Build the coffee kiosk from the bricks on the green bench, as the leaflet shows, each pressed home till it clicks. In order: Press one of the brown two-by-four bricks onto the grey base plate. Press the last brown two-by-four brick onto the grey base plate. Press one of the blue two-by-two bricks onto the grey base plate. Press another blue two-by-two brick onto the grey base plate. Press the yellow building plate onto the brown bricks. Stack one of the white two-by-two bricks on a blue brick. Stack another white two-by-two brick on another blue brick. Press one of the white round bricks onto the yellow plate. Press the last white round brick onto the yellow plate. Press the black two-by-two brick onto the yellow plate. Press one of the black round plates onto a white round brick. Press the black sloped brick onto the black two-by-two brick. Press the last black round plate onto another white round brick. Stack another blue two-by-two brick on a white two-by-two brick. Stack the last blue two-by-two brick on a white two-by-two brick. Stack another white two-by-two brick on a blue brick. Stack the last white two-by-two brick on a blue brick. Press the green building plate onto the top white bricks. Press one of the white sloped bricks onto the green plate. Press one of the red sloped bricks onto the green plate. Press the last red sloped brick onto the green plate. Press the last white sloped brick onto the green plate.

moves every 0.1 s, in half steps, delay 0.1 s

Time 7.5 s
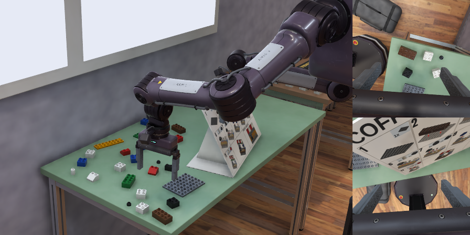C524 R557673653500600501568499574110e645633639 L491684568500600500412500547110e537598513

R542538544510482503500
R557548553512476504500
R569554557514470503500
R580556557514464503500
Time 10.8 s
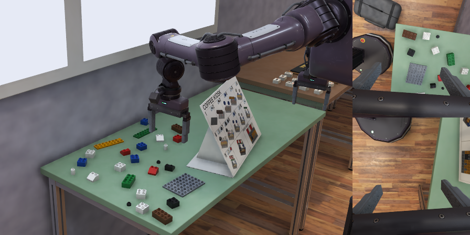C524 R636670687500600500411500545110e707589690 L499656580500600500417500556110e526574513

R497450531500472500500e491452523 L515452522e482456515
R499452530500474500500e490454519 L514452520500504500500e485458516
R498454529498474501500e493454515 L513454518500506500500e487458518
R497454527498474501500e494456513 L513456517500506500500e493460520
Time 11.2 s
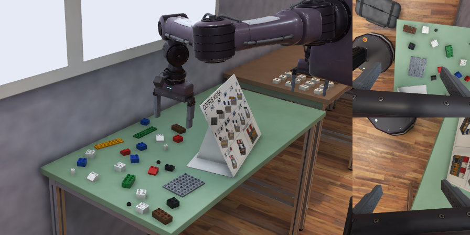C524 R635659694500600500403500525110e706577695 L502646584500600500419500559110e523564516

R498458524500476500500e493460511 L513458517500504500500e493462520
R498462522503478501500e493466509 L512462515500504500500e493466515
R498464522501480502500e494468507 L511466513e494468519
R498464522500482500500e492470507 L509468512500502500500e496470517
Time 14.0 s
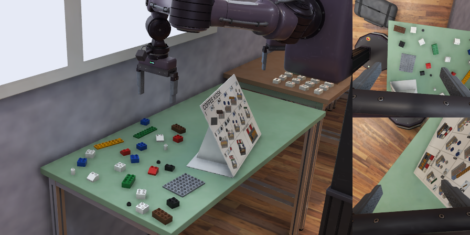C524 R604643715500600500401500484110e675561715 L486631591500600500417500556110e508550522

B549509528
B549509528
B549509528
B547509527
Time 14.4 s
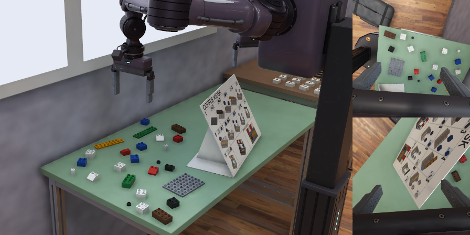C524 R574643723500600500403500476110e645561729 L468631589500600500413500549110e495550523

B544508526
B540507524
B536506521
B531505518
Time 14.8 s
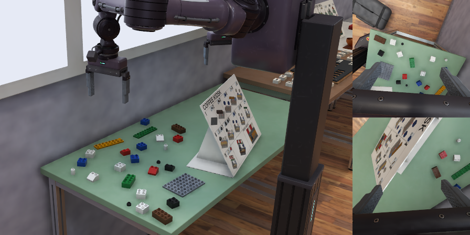C524 R545643728500600500405500468110e617561740 L450631586500600500409500542110e484550521

B525504515
B519504511
B513503507
hold
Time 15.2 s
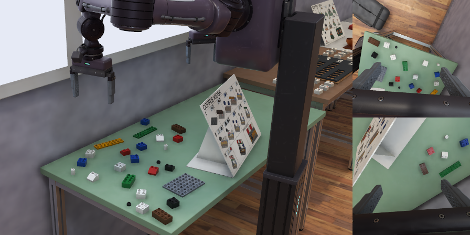C524 R529643730500600500407500464110e600561745 L440631583500600500407500537110e477550520

hold
hold
hold
hold
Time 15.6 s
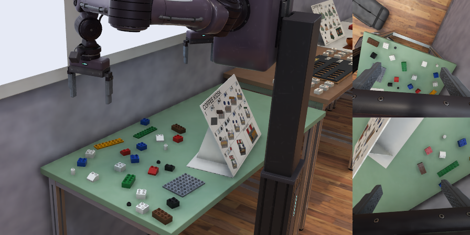C524 R528643729500600500407500464110e598561745 L440631583500600500407500537110e476550520

hold
hold
hold
hold
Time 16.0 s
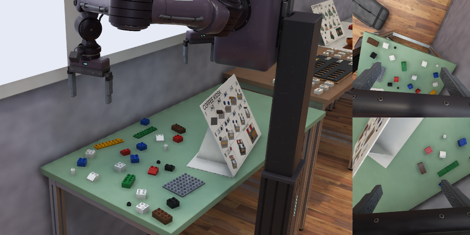C524 R527643730500600500407500464110e597561745 L439631583500600500407500537110e476550521

hold
hold
R502504500 L502504500
R500516500e494516502 L500516500e496514504
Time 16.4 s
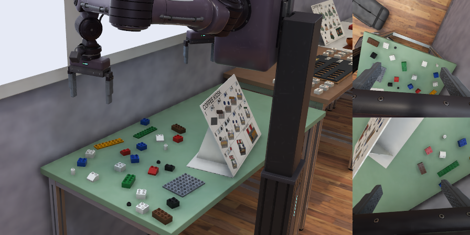C524 R528643729500600500407500464110e598561745 L440631583500600500407500537110e476550521

R500530498e494532500 L500530498e496530504
R502540498e494540500 L502540498e496540504
R502548498e494540500 L504548498e496540504
R504546498e494540500 L504546498e496540504
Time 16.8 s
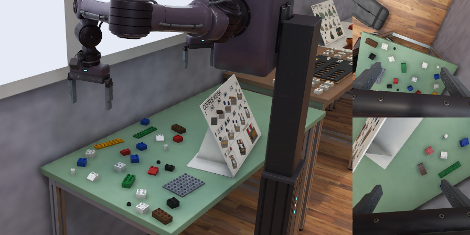C524 R527649730500600500407500464110e597567745 L439637583500600500407500537110e476556521

R502534500e496538500 L502534500e496536504
R502534500e496536500 L502534500e496536504
R502534500e496536500 L502534500e496536504
R502536498e494536500 L502536500e496536504
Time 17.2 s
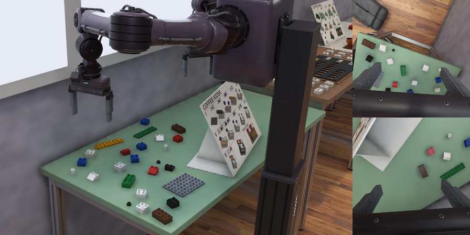C524 R527659729500600500407500464110e597576745 L440647583500600500407500537110e476564521

R502536498e494536500 L502534500e496534504
R502532500e496536500 L502532498e498532504
R502536500e496540500 L502536498e498538504
R502542498e496544500 L502542500e496544504
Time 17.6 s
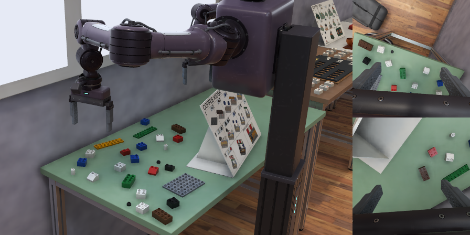C524 R527667730500600500407500464110e597583745 L439655583500600500407500537110e476572521

R502542498e494544500 L504542498e496544504
R502538500e494540500 L502538498e496538504
R502534500e496536500 L502534500e496534504
R502524498e496534500 L502526500e498532504
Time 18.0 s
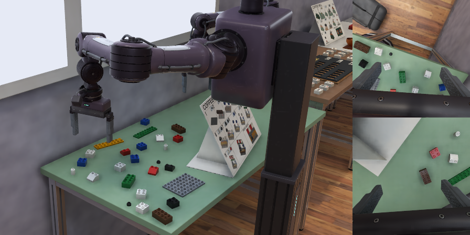C524 R527676730500600500407500464110e597593745 L440664583500600500407500537110e476582521

R502512498e496524500 Le498522504
hold
hold
hold
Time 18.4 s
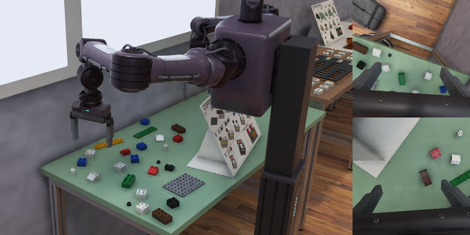C524 R527679729500600500407500464110e597598745 L439667583500600500407500537110e476586521

hold
hold
E488499
E463496
E436492
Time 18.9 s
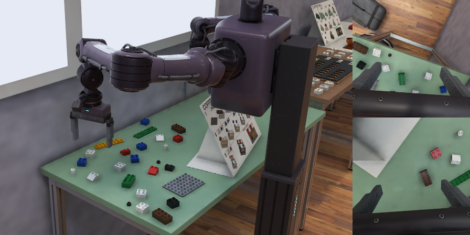C524 R527680729500600500407500464110e597598745 L439667583500600500407500537110e476586521

E422490
E431491
E456495
hold
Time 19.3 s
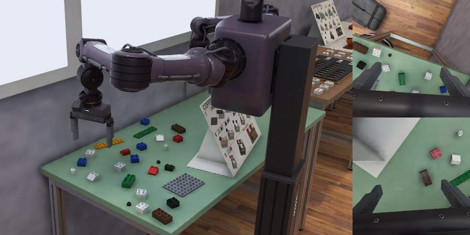C524 R527680729500600500407500464110e597598745 L440667583500600500407500537110e476586521

hold
hold
hold
L502500499
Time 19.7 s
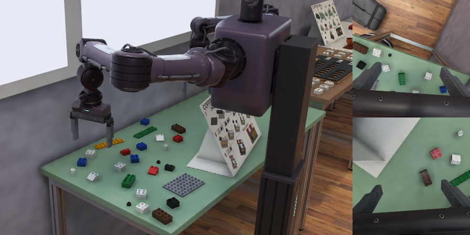C524 R527680729500600500407500464110e597598745 L440667583500600500407500537110e476586521

hold
R500506500 L505506498500498500500
R496530502500496500500 L514522496500492500500
R487554506500492500460 L525540493500484500460
R475574512500484500460 L545554488500472500460
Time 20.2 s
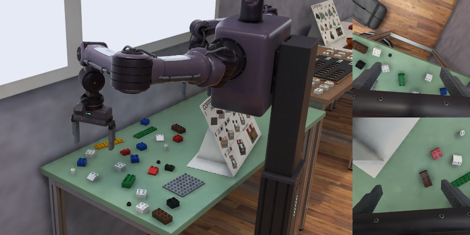C524 R526684730500600500408500462110e596598745 L441671583500600500406500533110e476587520

R464584517500478500460 L565558483500460500460
R453588522501474502500 L583556480500448500500
R447588524501470502460 L596552478500440500460
R453584522501472502460 L599550477501438502460
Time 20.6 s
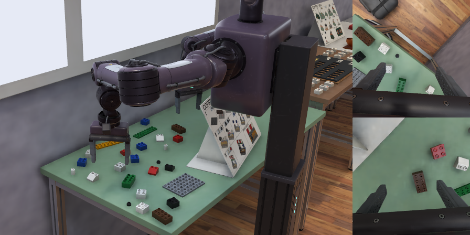C524 R517703734501600499416500446086e585603747 L456683579500600500400500500086e481593515

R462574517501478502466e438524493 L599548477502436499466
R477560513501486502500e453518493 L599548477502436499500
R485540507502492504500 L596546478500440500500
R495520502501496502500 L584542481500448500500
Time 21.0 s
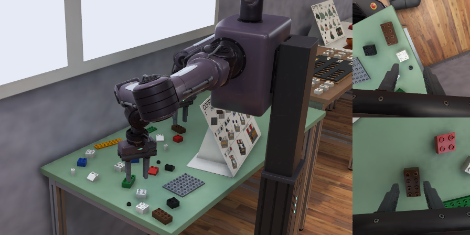C524 R510718738501600499424500435045e572608746 L478694573500600500412500453045e492599507

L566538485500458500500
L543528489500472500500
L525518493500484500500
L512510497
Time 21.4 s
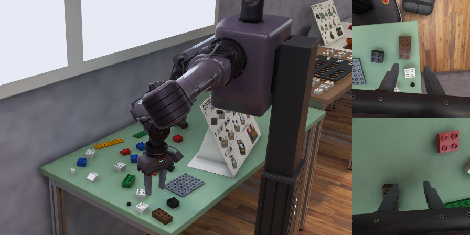C524 R510720738500600500425500434045e571609746 L490702570500600500428499430045e497601504

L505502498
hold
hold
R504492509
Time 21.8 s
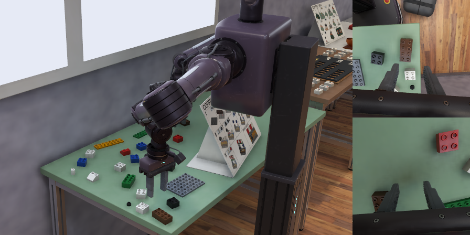C524 R509720738500600500425500434045e571609746 L491703570500600500429500429045e498601503

R506488523
R510490546500504500500
R515492566
R518498573501504502500
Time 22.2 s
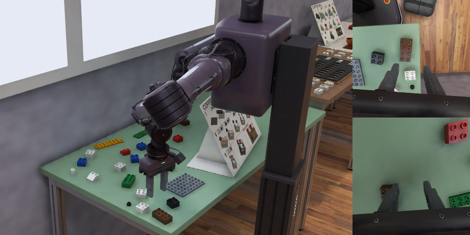C524 R511718746500600500424500435045e572608746 L491703570500600500429500429045e498601503

R517502571501504502500
R513506551
R507508530500502500500
R504506514
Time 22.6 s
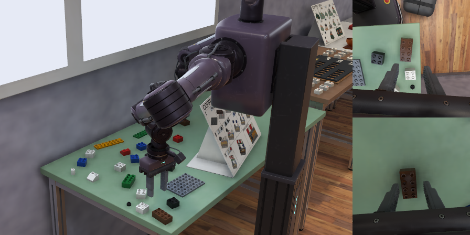C524 R514719759500600500423500436045e575608746 L491702570500600500429500429045e498601503

hold
hold
hold
R504510498
R503520497
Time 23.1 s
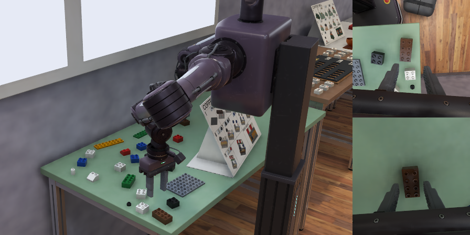C524 R514720760500600500422500437045e574608746 L491703570500600500429500429045e498601503

R501522497
R500518500
R502510499
hold
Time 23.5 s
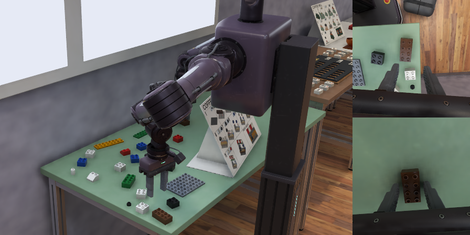C524 R514724760500600500422500437045e573610746 L491703570500600500429500429045e498601503

hold
R502498499500500500460
R500498500500500500460
R499498498500500500460
hold
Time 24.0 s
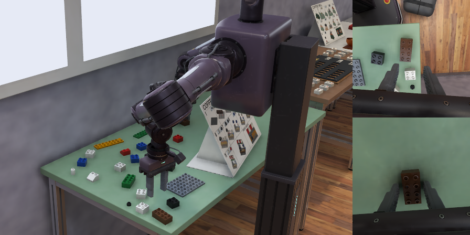C524 R515725760500600500422500437045e572611746 L491703570500600500429500429045e498601503

R502498499500500500460
hold
R501494497
R501478493
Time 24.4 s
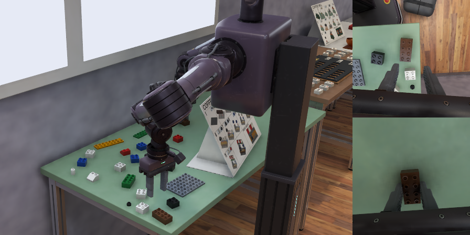C524 R514725760500600500422500437031e572611746 L491703570500600500429500429045e498601503

R500462485501504502500
R496458458500512500500
R491462427500520500500
R488468407500524500500e494492501
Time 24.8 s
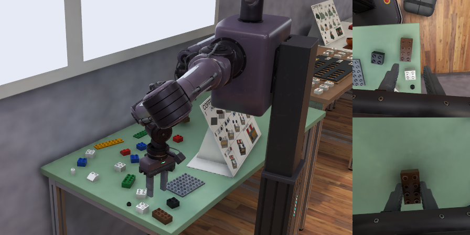C524 R514718756500600500420500440031e576608746 L491702570500600500429500429045e498601503

R490474397499528498500e487494500
R492478391499528498500
R499482393500528500500
R502482394500528500500
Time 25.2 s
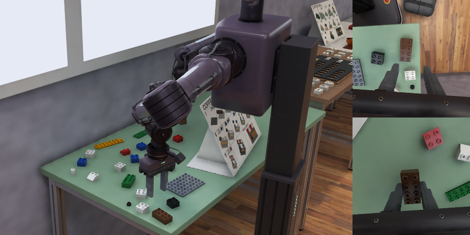C524 R511712734500600500409500458031e574607746 L491703570500600500429500429045e498600503

R506484392500528500500
R506486392500528500500
R505488395499528498500e448514488
R502490394497528499500e440514484
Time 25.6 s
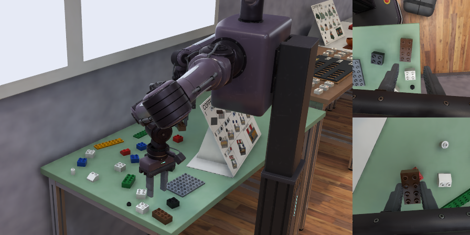C524 R511709710500600501403500478031e568610745 L491703570500600500429500429045e498600503

R499492393500530500500
R495492392500530500500e417514468
R489492393498528501500e404494458
R483494396500528500500e396488446
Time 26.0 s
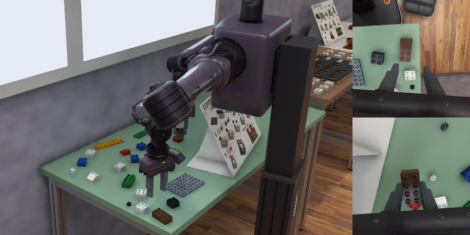C524 R509707687500600500400500500031e553614740 L491703570500600500429500429045e498601503

R479496397499528498500e397488433
R479498397499528498500e402484424
R479500397500530500500e412488417
R483504396499530503500e424496411
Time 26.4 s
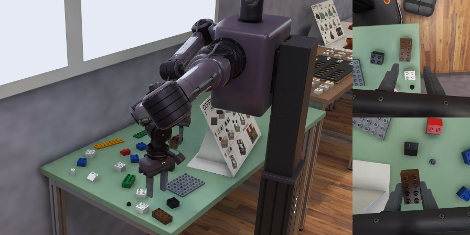C524 R504707664501600500402501520031e530611727 L491703570500600500429500429045e498601503

R489508395498528501500e435504406
R502512398500528500500e447512408
R514516397500528500500e455514402
R530524398498528501500e468522405
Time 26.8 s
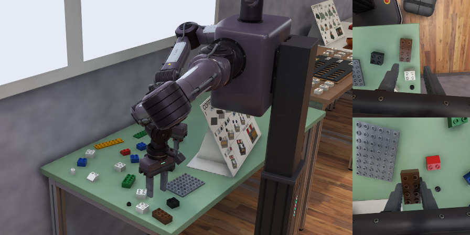C524 R501709641501600500409500541031e515611707 L491703570500600500429500429045e498601503

R540530405498528501500
R545536416498526501500
R545538429500522500500
R530532455501514502500
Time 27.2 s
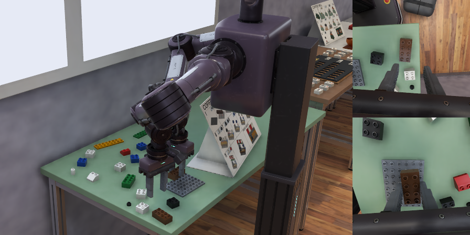C524 R508715619501600500420500560031e509619687 L491703570500600500429500429045e498601503

R513524481499506503500e509528481
R505512498498502501500
hold
hold
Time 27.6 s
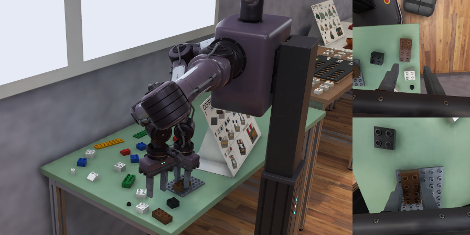C524 R511721613500600500424500565031e511625681 L491703570500600500429500429045e497600504

hold
hold
R503500501
R502502505500502500500
